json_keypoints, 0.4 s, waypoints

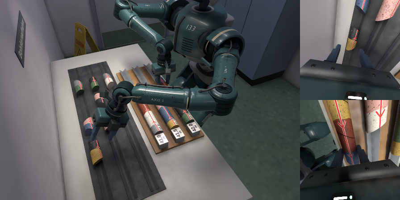R 249 64 53, 0 1 -100, 100 0 0, 41. L 620 322 115, 49 -1 -87, -87 0 -49, 56. Base. Camera 626 800 732, -27 -66 -70, -92 39 -1
{"right": {"points": [248.7, 63.7, 172.8, 218.2, 64.4, 52.8, 279.5, 64.3, 52.9]}, "left": {"points": [561.6, 322.5, 220.0, 587.1, 321.5, 96.7, 653.6, 321.9, 134.0]}, "base": [0.0, 0.0, 0.000]}

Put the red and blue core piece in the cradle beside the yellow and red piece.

{"right": {"points": [249.2, 63.5, 172.5, 211.1, 64.4, 52.5, 287.4, 64.2, 52.5]}, "left": {"points": [561.9, 322.2, 220.0, 586.8, 321.6, 96.6, 653.5, 321.9, 133.6]}, "base": [0.0, 0.3, 0.000]}
